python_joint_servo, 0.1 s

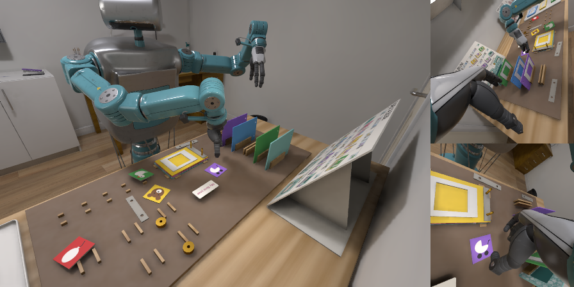R joints 92 4 -61 52 -97 94 89, 615 -21 860, 33 -8 -94, -64 72 -28, 37, tips 15 11 113, 15 83 114, 6 43 74. L joints 80 66 -27 108 95 -94 -2, 495 327 1030, 0 0 -100, -76 65 0, 96, tips 15 12 123, 21 -106 124, 4 -106 125. Torso joints 175. Base. Camera 986 -426 1230, -59 62 -52, 71 70 4
right.servo_j([1.614, 0.062, -1.056, 0.915, -1.692, 1.643, 1.548])
right.gripper.move(0.037)
right.move_thumb(0.015, 0.011, 0.113)
right.move_index(0.015, 0.083, 0.114)
right.move_middle(0.006, 0.043, 0.074)
left.servo_j([1.402, 1.156, -0.470, 1.888, 1.655, -1.644, -0.031])
left.gripper.move(0.096)
left.move_thumb(0.015, 0.012, 0.123)
left.move_index(0.021, -0.106, 0.124)
left.move_middle(0.004, -0.106, 0.125)
torso.move(0.175)
base.move(0.000, 0.000, 0.000)

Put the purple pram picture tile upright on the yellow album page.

right.servo_j([1.545, 0.090, -0.918, 0.861, -1.714, 1.583, 1.788])
right.move_thumb(0.016, 0.011, 0.113)
left.servo_j([1.400, 1.157, -0.469, 1.890, 1.656, -1.643, -0.031])
